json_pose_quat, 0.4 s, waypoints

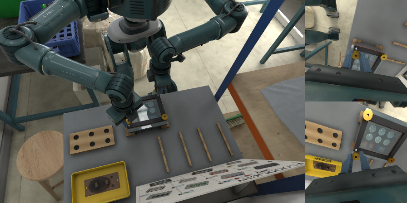R 473 -262 112, 0 1 -100, -30 95 1, 22. L 397 -99 113, 0 -1 -100, 99 -16 0, 22. Base. Camera 759 -321 738, -44 24 -86, 44 90 3
{"right": {"position": [0.473, -0.262, 0.112], "rotation": [0.002, -0.151, 0.989, 0.006], "gripper": 0.022}, "left": {"position": [0.397, -0.099, 0.113], "rotation": [0.002, 0.762, 0.648, -0.002], "gripper": 0.022}, "base": [0.000, 0.000, 0.000]}

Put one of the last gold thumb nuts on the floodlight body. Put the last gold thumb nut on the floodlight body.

{"right": {"position": [0.473, -0.262, 0.110], "rotation": [0.002, -0.150, 0.989, 0.006], "gripper": 0.000}, "left": {"position": [0.397, -0.099, 0.112], "rotation": [0.002, 0.761, 0.649, -0.003], "gripper": 0.000}}
